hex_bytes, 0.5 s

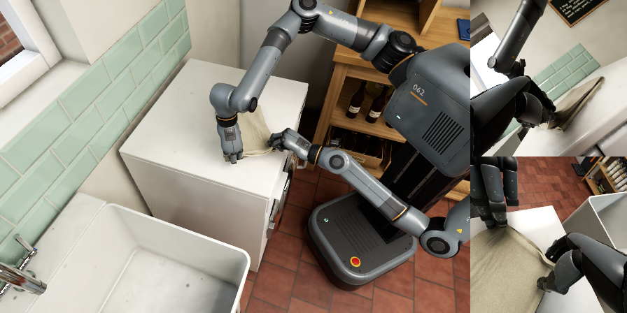R -17 785 631, -7 92 39, 18 40 -90, 40, tips 17 18 124, 26 75 125, 6 75 125, -13 40 67. L 123 774 645, -64 67 37, 59 74 -33, 0, tips 17 -37 125, 24 -52 125, 6 -52 126, -14 -43 56. Camera 825, -1 80 60, 100 2 0

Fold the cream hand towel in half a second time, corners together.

8058528097A580C7FBBFF8018708017FA7928018007957FB800800800800800800800800800FFF800800800800800800800800800800800800
